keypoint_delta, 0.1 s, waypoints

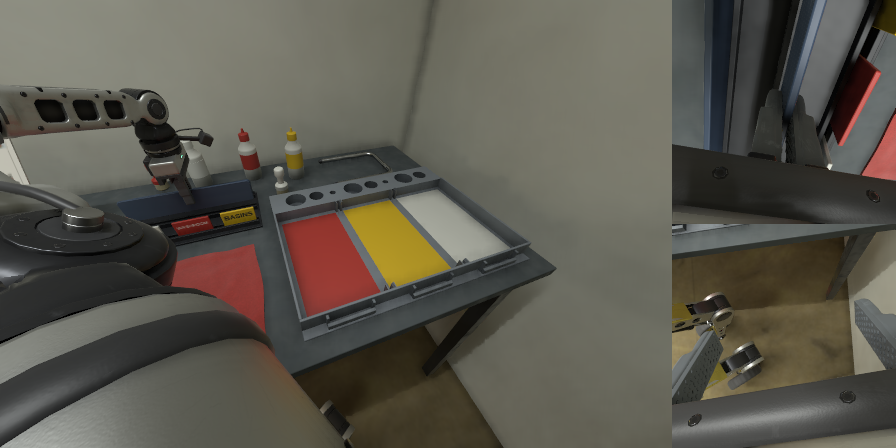R 354 181 53, -25 84 49, 89 0 45, 110. L -367 333 467, -1 100 0, 34 0 -94, 5. Base. Head 42 42. Camera 1227, 0 67 74, 100 0 0

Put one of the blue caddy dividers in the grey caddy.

R500500500500501500500499500 L510462496500500505503500496 B500500500 E498500
